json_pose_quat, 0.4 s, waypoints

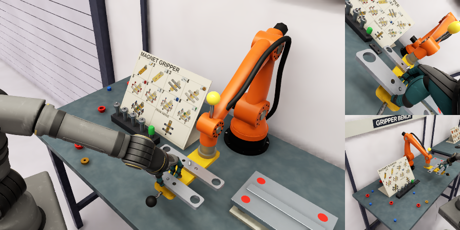R 468 -149 170, 0 0 -100, 96 27 0, 33, tips 13 16 104, 18 61 105, 3 62 105. Base. Camera 204 -597 782, 42 68 -60, 86 -52 1
{"arm": {"position": [0.468, -0.149, 0.170], "rotation": [0.001, 0.605, 0.796, 0.000], "gripper": 0.033, "thumb": [0.013, 0.016, 0.104], "index": [0.018, 0.061, 0.105], "middle": [0.003, 0.062, 0.105]}, "base": [0.000, 0.000, 0.000]}

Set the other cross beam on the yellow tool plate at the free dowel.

{"arm": {"position": [0.467, -0.149, 0.162], "gripper": 0.018, "thumb": [0.014, 0.034, 0.100], "index": [0.017, 0.049, 0.102], "middle": [0.003, 0.055, 0.103]}}
